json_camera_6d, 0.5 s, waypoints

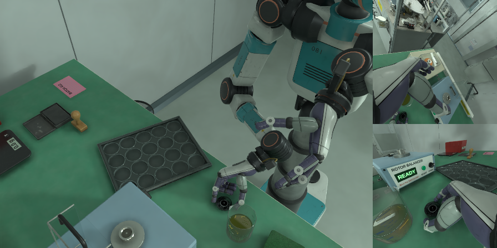R 112 227 957, -22 97 7, -95 -23 21, 30, tips 17 13 122, 15 79 123, 6 36 87, -9 31 78, -19 32 70. L 159 56 609, -94 30 17, -25 -93 28, 93, tips 15 10 122, 21 -103 119, 4 -105 123, -13 -106 119, -28 -101 98. Camera 866, -1 -69 -73
{"right": {"position": [0.112, 0.227, 0.957], "rotation": [-0.218, 0.022, -0.976, -0.950, -0.234, 0.207], "gripper": 0.030, "thumb": [0.017, 0.013, 0.122], "index": [0.015, 0.079, 0.123], "middle": [0.006, 0.036, 0.087], "ring": [-0.009, 0.031, 0.078], "little": [-0.019, 0.032, 0.070]}, "left": {"position": [0.159, 0.056, 0.609], "rotation": [-0.241, -0.217, -0.946, -0.249, -0.928, 0.276], "gripper": 0.093, "thumb": [0.015, 0.010, 0.122], "index": [0.021, -0.103, 0.119], "middle": [0.004, -0.105, 0.123], "ring": [-0.013, -0.106, 0.119], "little": [-0.028, -0.101, 0.098]}}

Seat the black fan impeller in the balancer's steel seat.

{"right": {"position": [0.111, 0.225, 0.959], "rotation": [-0.219, 0.024, -0.975, -0.949, -0.239, 0.207], "gripper": 0.022, "thumb": [0.016, 0.018, 0.122], "index": [0.016, 0.068, 0.122], "middle": [0.006, 0.035, 0.084], "ring": [-0.009, 0.030, 0.075], "little": [-0.017, 0.031, 0.068]}, "left": {"position": [0.158, 0.055, 0.610], "rotation": [-0.242, -0.217, -0.946, -0.249, -0.928, 0.276], "gripper": 0.093, "thumb": [0.015, 0.010, 0.122], "index": [0.021, -0.103, 0.119], "middle": [0.004, -0.105, 0.123], "ring": [-0.013, -0.106, 0.119], "little": [-0.028, -0.101, 0.098]}}
